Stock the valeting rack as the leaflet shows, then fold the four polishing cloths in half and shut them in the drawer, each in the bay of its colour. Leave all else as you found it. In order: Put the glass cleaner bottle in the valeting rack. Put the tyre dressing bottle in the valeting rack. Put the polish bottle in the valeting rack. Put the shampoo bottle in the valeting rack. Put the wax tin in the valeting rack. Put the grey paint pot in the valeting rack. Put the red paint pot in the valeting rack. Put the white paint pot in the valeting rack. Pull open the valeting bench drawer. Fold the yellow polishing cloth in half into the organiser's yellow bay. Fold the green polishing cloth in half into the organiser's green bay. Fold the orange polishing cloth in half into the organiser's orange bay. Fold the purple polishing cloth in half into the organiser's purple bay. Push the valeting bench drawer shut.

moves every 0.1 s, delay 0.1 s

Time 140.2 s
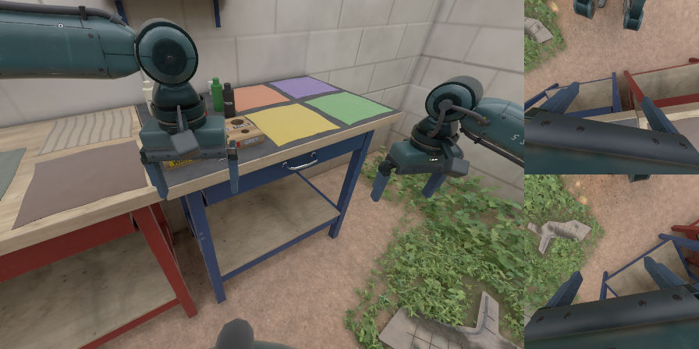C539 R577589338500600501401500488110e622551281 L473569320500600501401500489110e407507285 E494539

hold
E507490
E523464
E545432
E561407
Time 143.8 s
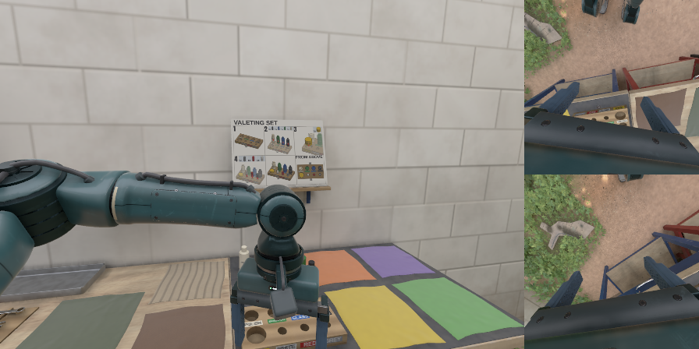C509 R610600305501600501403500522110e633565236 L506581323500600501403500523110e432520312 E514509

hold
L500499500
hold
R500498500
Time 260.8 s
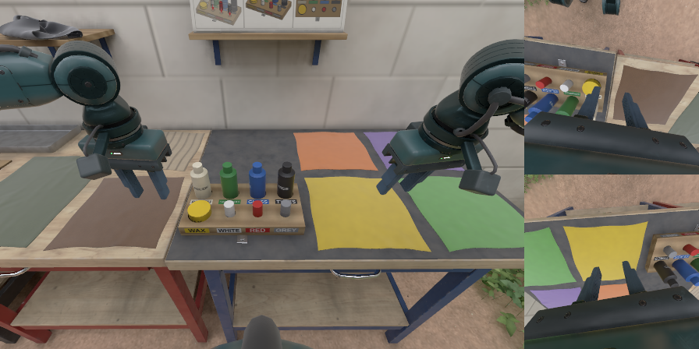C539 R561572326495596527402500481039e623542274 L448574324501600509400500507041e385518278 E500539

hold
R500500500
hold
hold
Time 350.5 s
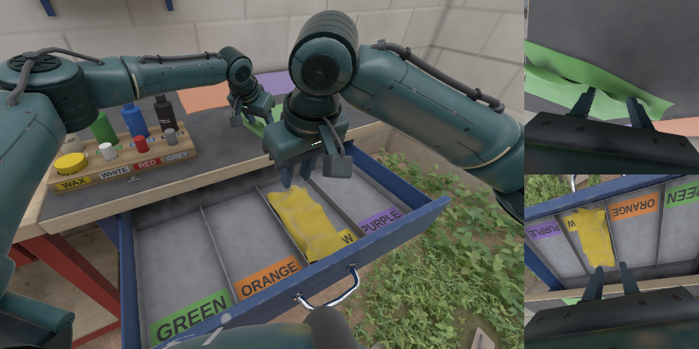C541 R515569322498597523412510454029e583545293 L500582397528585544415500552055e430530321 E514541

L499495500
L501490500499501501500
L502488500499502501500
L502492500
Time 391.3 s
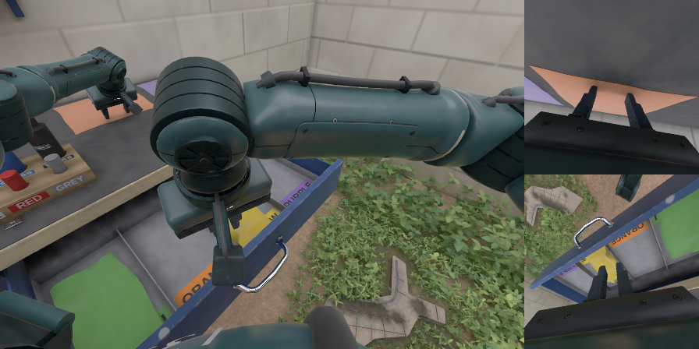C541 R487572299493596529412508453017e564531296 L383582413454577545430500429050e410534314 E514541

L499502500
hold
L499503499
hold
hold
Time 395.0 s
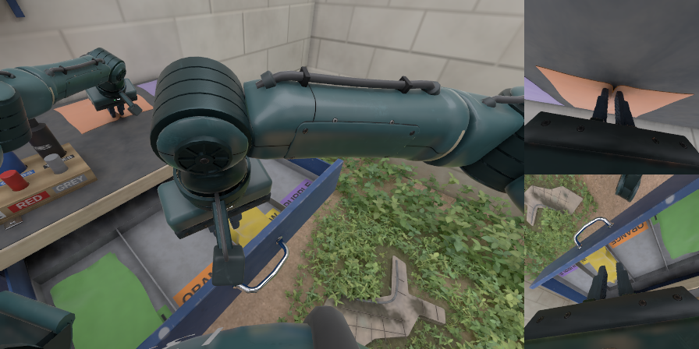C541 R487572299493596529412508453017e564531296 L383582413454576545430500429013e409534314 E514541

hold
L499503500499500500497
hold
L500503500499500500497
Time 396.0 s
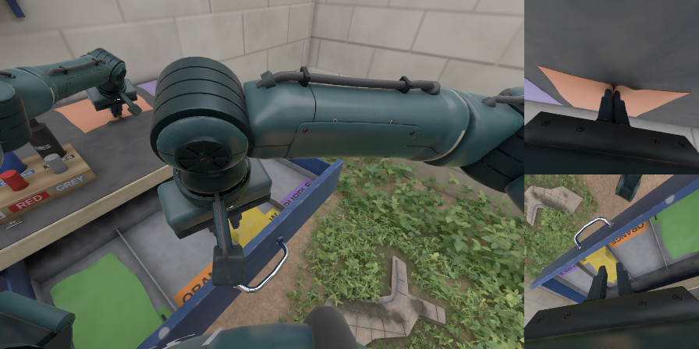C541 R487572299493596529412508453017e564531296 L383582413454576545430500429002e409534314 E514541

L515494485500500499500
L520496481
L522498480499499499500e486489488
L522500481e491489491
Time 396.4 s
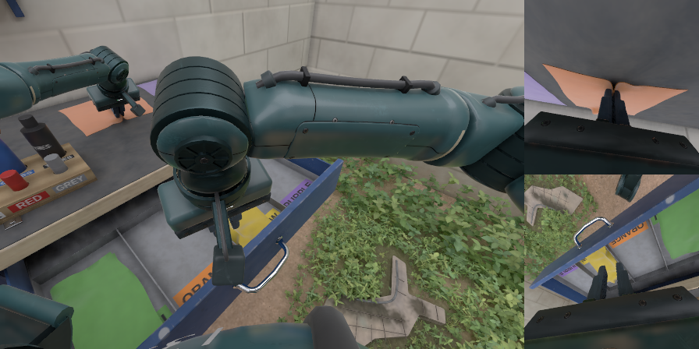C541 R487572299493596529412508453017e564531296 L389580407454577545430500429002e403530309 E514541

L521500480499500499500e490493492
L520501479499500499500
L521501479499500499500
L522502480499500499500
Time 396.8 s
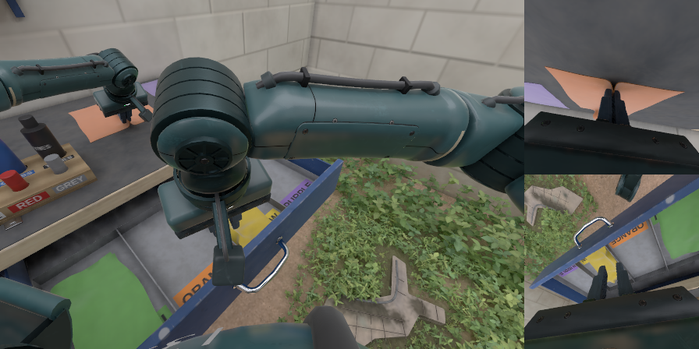C541 R487572299493596529412508453017e564531296 L398580399455578544430500428002e398527305 E514541

L522501481
L521500481499499499500
L522499480498499499500
L522500479
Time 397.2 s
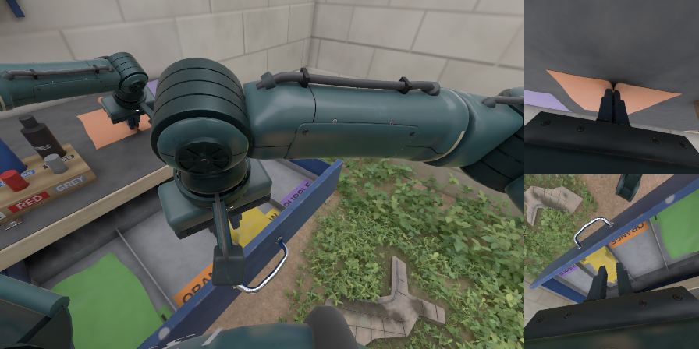C541 R487572299493596529412508453017e564531296 L409581389456579543431500428002e395527302 E514541

L521500479499500499500e498495497
L521500480499500499500
L521500480499500499500
L522501480499500499500
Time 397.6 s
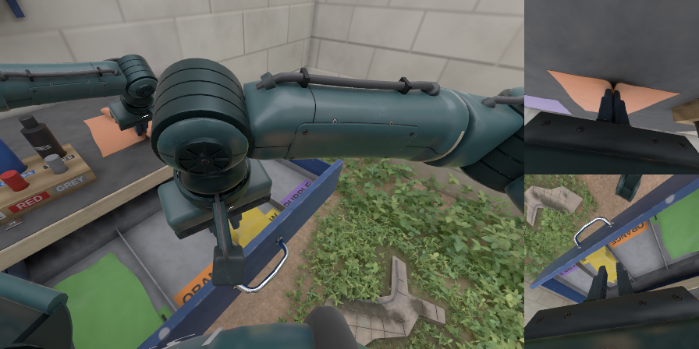C541 R487572299493596529412508453017e564531296 L417581381456580542431500428002e394525301 E514541

L522500480499500499500
L522500479
L522501478499499499500
L522502479e505495503
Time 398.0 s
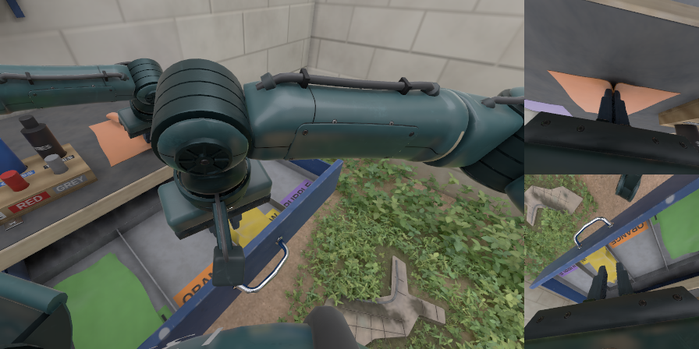C541 R487572299493596529412508453017e564531296 L426581373457580541431500428002e394525301 E514541

L523502480498500499500e507494504
L522500481e508495505
L518500484
L511501488
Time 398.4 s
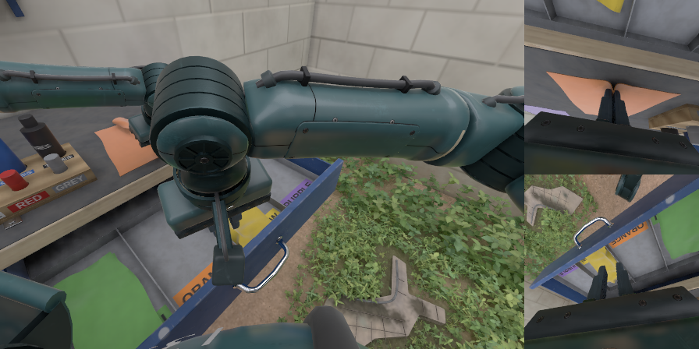C541 R487572299493596529412508453017e564531296 L437581363458582540431500428002e397522303 E514541

L505502494
L502501498
hold
hold
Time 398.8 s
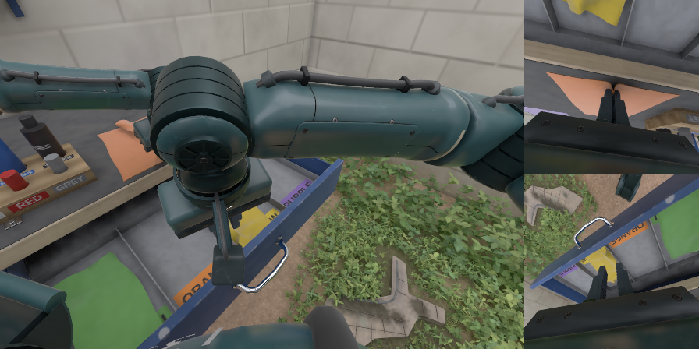C541 R487572299493596529412508453017e564531296 L439581361458582540431500428002e398522303 E514541

hold
hold
L499500500
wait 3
L500500500500500500540
L500501500500500500540
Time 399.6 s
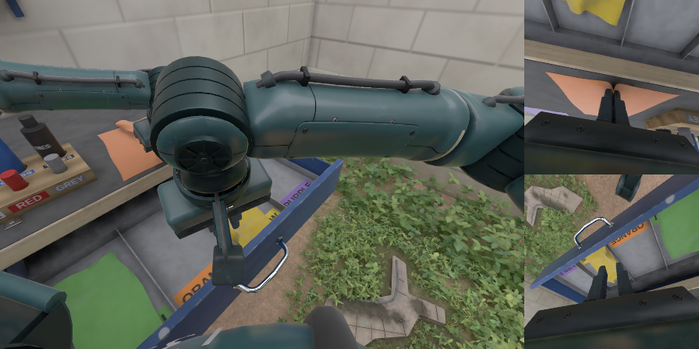C541 R487572299493596529412508453017e564531296 L439581361458582540431500428002e398522303 E514541

L500501500500500500540
L500500499500500500532
L500498500
L500495500
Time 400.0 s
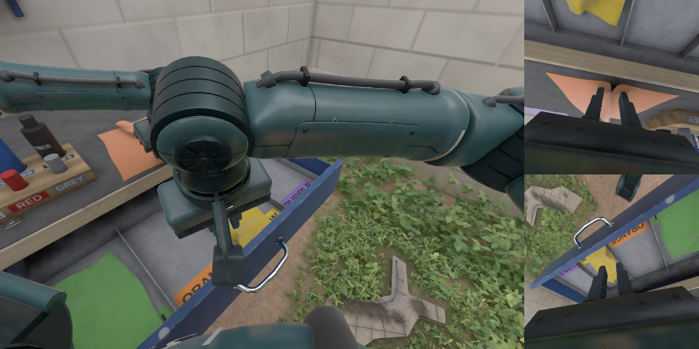C541 R487572299493596529412508453017e564531296 L439581360458582540431500428032e398523303 E514541

L499490501499499499500
L497484501498499498500
L493481504498499497500
L490480508497499497500
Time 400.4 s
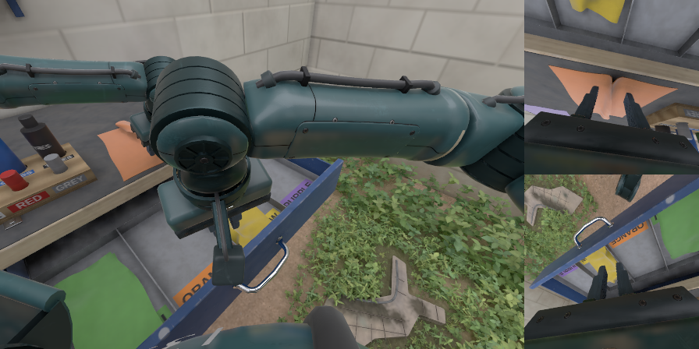C541 R487572299493596529412508453017e564531296 L438577361459583538432500427046e397522302 E514541

L485485514497499498500
L481491518498499498500
L477495519e496499496
L476497520499500499500
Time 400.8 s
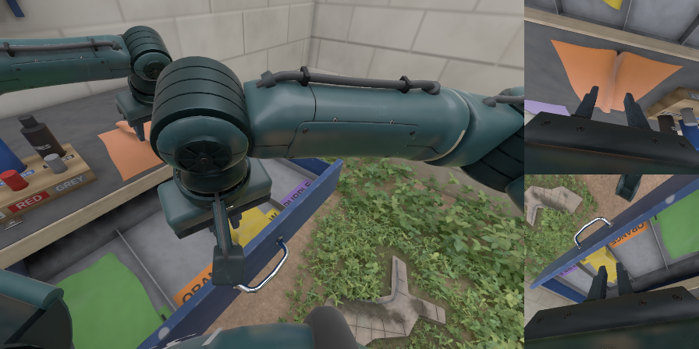C541 R487572299493596529412508453017e564531296 L432571366462586534433500426046e395521300 E514541

L477497520499500498500
L478498520499499498500
L478498520499499499500
L479498521499500499500
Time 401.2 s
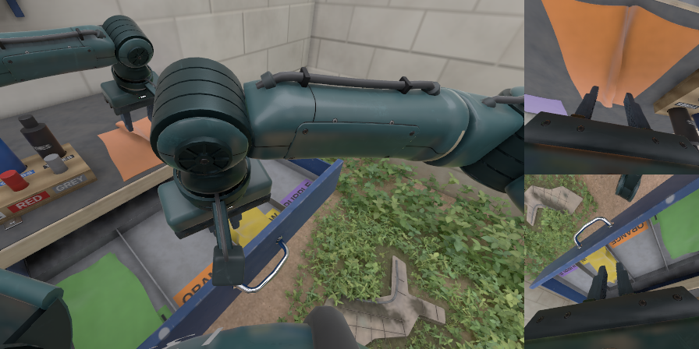C541 R487572299493596529412508453017e564531296 L422570375464587533433500425046e394522300 E514541

L478498522499500499500
L477498522499500499500
L481499518499500499500
L488499512
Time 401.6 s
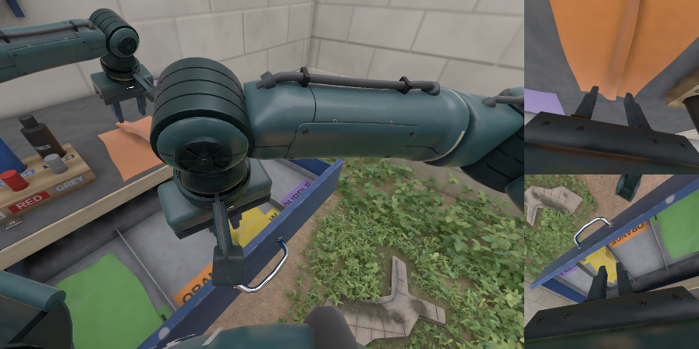C541 R487572299493596529412508453017e564531296 L412569384465589530434500425046e396523302 E514541

L494500506
L498500502
Le500496498
hold
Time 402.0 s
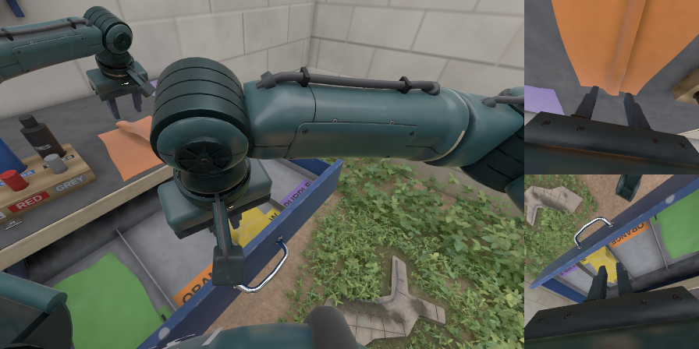C541 R487572299493596529412508453017e564531296 L409569387466589530433500425046e397523303 E514541

hold
L502501502500504500540
L504501503500508500540
L505502504500513500540
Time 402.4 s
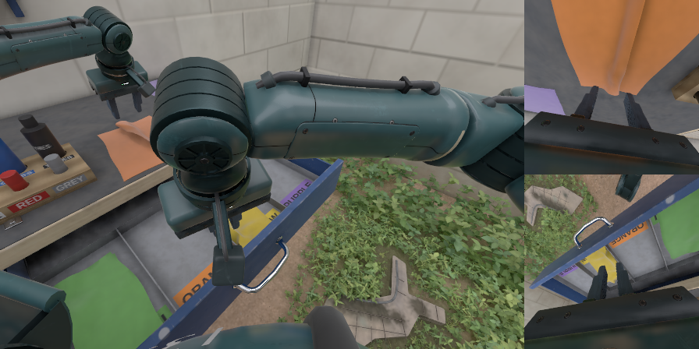C541 R487572299493596529412508453017e564531296 L409569388467589531431500428056e397522302 E514541

L506502505501516500540
L507502506501517500540
L507502506501517500500
L507502505500517500500
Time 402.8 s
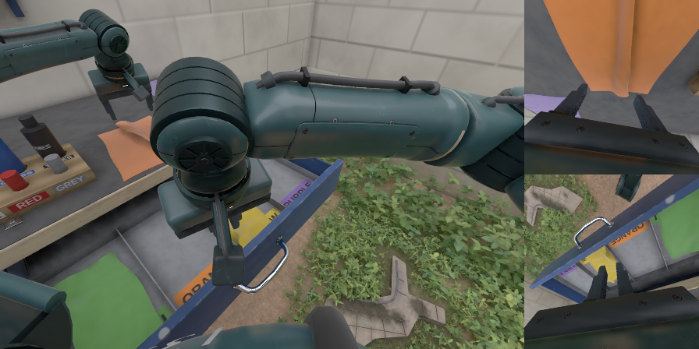C541 R487572299493596529412508453017e564531296 L412570390474589538418500443087e395524301 E514541

L507503504500517500500
L508502505501517500500
L507501505501517500500
L506501505501517500500
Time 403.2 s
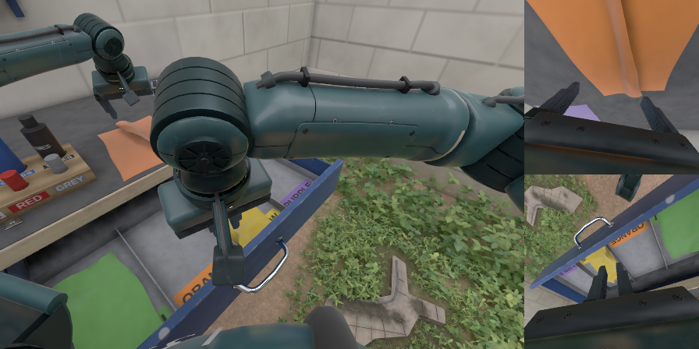C541 R487572299493596529412508453017e564531296 L415571392486588545405500469109e392526300 E514541

L507502504501517500500e498500499
L507502505501517500500
L507501505501517500500
L507503505500517500500
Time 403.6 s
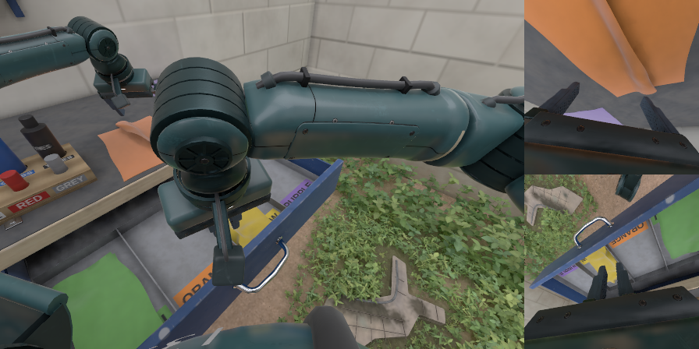C541 R487572299493596529412508453017e564531296 L418571395497588548400500494109e392527299 E514541

L508504504500517500500
L509506504501517500500
L508509504500517500500
L508510505500516500500
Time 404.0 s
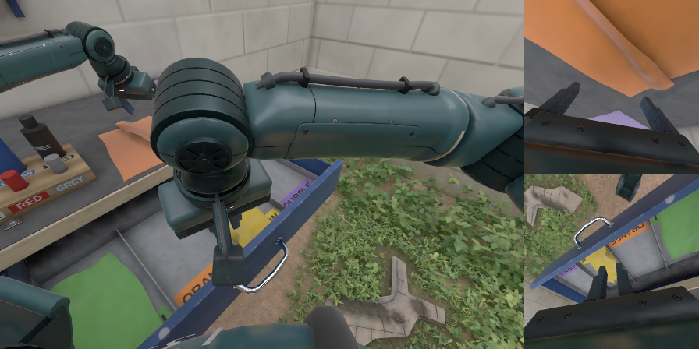C541 R487572299493596529412508453017e564531296 L422574397510587548402500520109e392529300 E514541

L508512504500517500500
L508512503500517500500
L508511503500516500500
L507508503500513500500
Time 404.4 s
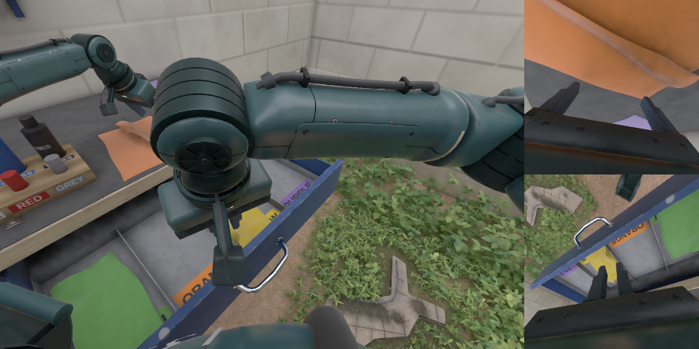C541 R487572299493596529412508453017e564531296 L425578398521588543410500543109e394532302 E514541

L504506502500509500500
L502503501500505500500
hold
hold
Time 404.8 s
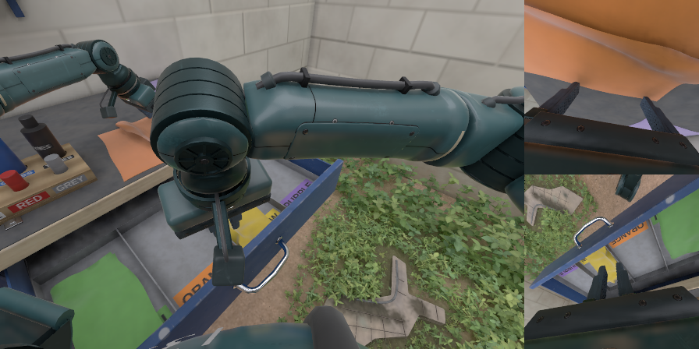C541 R487572299493596529412508453017e564531296 L427581399526588541416500554109e395533304 E514541

hold
L499503500
L498506500e500498500
L499507500
L500504500
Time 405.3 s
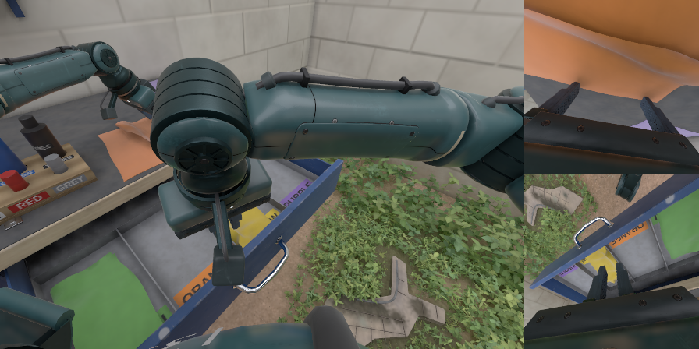C541 R487572299493596529412508453017e564531296 L426582399526588541416500554109e395533304 E514541

L501503499
L501503500
L503503502500501500500
L506503503500503500500
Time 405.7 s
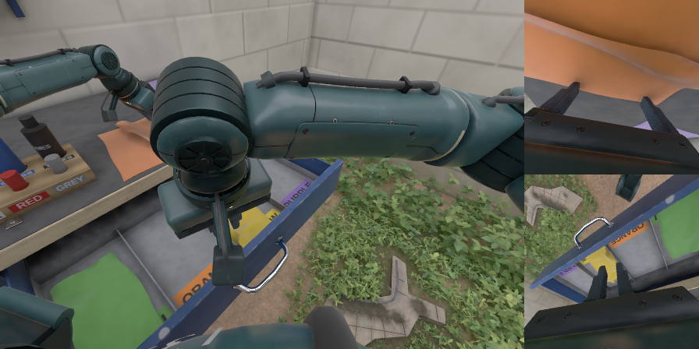C541 R487572299493596529412508453017e564531296 L427583399526587541416500554109e395533304 E514541

L509504505500504500500
L512504507501504500500
L514504508501505499500
L513504508500505499500
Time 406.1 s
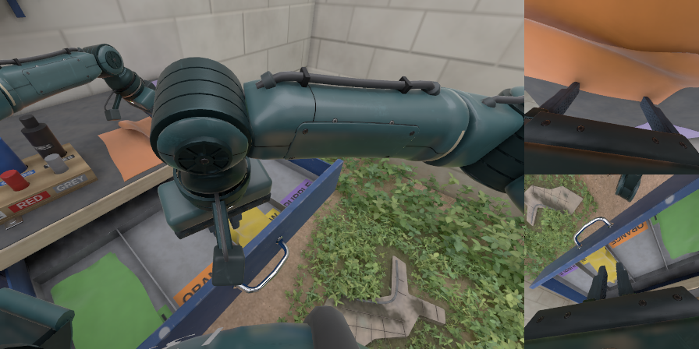C541 R487572299493595529412508453017e564531296 L429583401528587540418500558109e397533306 E514541

L513504507500505500500
L514504507501506500500
L514504507501506499500
L513504507500505500500
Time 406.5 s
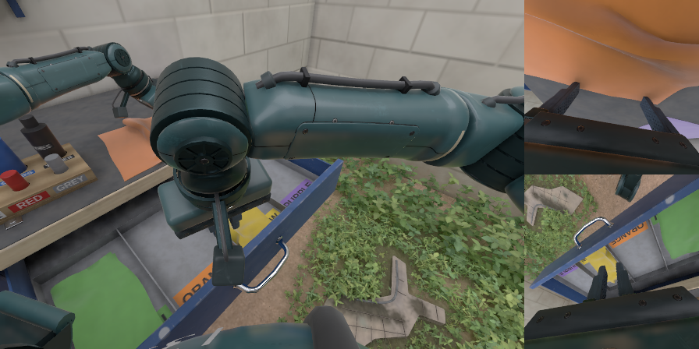C541 R487572299493596529412508453017e564531296 L434583404532587539423500564109e402534309 E514541

L513504507500505500500
L514504507501505499500
L513504507501505500500
L512504507500505500500
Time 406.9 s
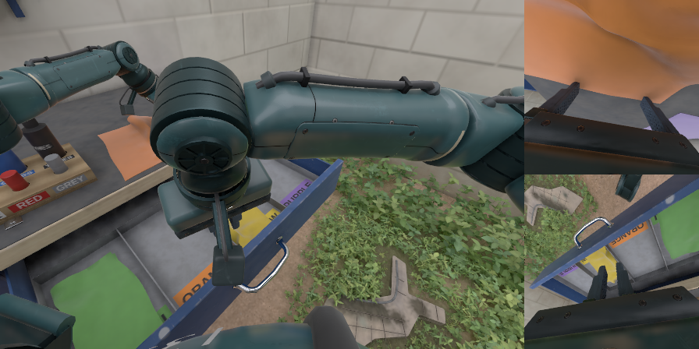C541 R487572299493596529412508453017e564531296 L439583406536586537428500569109e406535312 E514541

L511504506500504500500
L509504505
L505504503500501500500
L503504502
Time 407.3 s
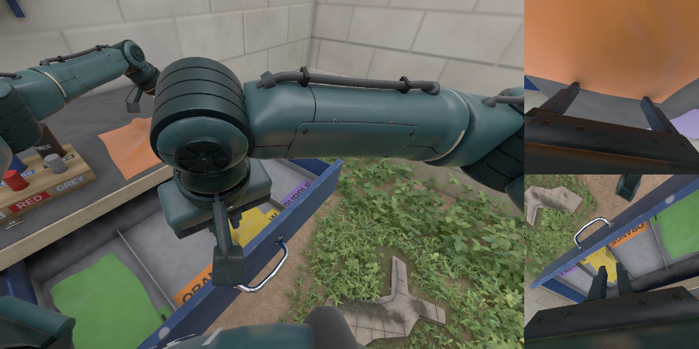C541 R487572299493596529412508453017e564531296 L442583409538586535432500573109e411536315 E514541

hold
hold
L501496500500499500500
L499488499500497500500
L495484497500492500500
